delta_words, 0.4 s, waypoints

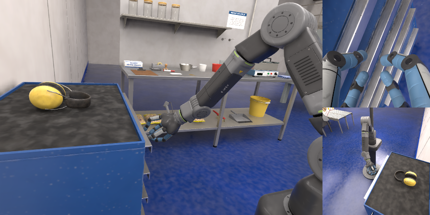R -15 384 757, -73 65 23, 64 76 -12, 35, tips 0 -31 149, 20 0 147, 0 21 147, -26 -4 148. Camera 449, 3 32 95, 100 -8 0

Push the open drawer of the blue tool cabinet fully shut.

R right 56 up 35 away 1 tipaway 0 open 34t500485498i526500500m500525500r481504499
